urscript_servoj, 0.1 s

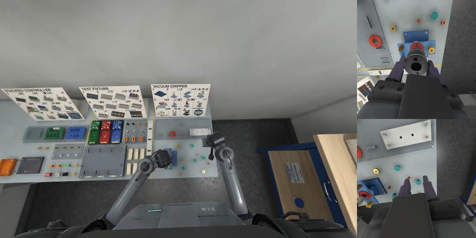R joints -22 2 -5 113 -16 -90 22, 298 -199 157, 0 0 -100, 0 -100 0, 35. L joints -21 12 -31 116 -36 -92 -37, 213 74 171, 0 0 -100, -97 26 0, 57. Torso joints 727. Base. Camera 212 -2 981, 31 -1 -95, -3 -100 0
servoj([-0.3821, 0.0401, -0.0958, 1.9652, -0.2804, -1.5781, 0.3805]) # right
rq_move(161) # right
servoj([-0.3710, 0.2051, -0.5335, 2.0281, -0.6240, -1.6121, -0.6414]) # left
rq_move(100) # left
set_torso([0.727])
set_base([0.000, 0.000, 0.0000])

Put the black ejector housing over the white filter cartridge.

servoj([-0.3528, 0.2266, -0.5537, 1.9980, -0.6190, -1.5811, -0.6199]) # left
rq_move(130) # left
set_base([0.000, 0.000, -0.0002])
